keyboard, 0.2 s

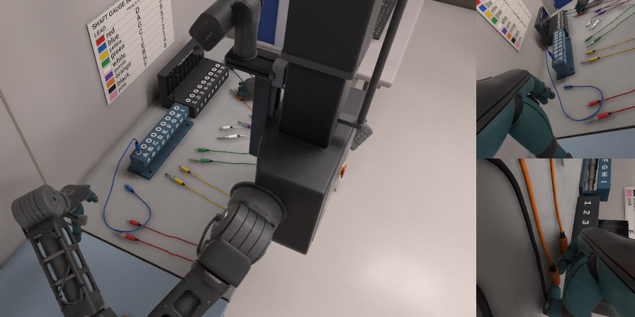R 64 1144 1360, -45 62 64, -82 0 -58, 8, tips 17 30 107, 18 64 108, 7 43 74, -10 40 66. L -350 922 589, 0 100 0, -10 0 -100, 96, tips 15 12 123, 21 -106 124, 4 -106 125, -13 -107 122. Base. Camera 1148, 3 76 65, 100 -3 0

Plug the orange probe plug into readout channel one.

-
